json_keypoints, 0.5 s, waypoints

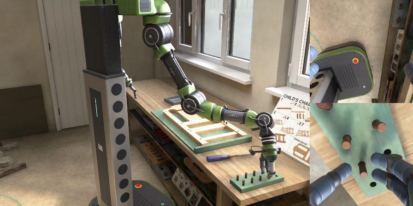R 236 -775 39, 9 4 -100, 62 78 9, 24, tips 0 -21 146, 12 20 147, -12 20 147. L 276 400 115, -1 1 -100, 94 -35 -1, 111, tips 0 65 146, 12 -63 147, -12 -63 147. Base. Camera -853 -1361 774, 59 74 -32, 78 -63 -3
{"right": {"points": [224.9, -779.4, 158.8, 222.1, -792.3, 37.5, 249.8, -757.8, 41.3], "thumb": [0.0, -21.1, 145.6], "index": [11.5, 20.4, 146.6], "middle": [-11.5, 20.3, 146.6]}, "left": {"points": [276.6, 398.9, 234.7, 337.2, 376.4, 114.3, 214.7, 422.7, 115.2], "thumb": [0.0, 64.9, 145.6], "index": [11.5, -63.1, 146.7], "middle": [-11.5, -63.2, 146.8]}, "base": [0.0, 0.0, 0.000]}

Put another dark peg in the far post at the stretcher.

{"right": {"points": [224.9, -779.6, 154.8, 223.8, -790.4, 33.6, 248.1, -759.8, 37.1], "thumb": [0.0, -18.1, 146.6], "index": [11.5, 20.3, 146.7], "middle": [-11.5, 16.8, 147.1]}, "left": {"points": [277.0, 399.2, 234.1, 337.7, 376.6, 113.7, 215.2, 422.9, 114.6], "thumb": [0.0, 64.9, 145.7], "index": [11.5, -63.3, 147.0], "middle": [-11.5, -62.9, 146.5]}, "base": [0.1, -0.2, 0.000]}
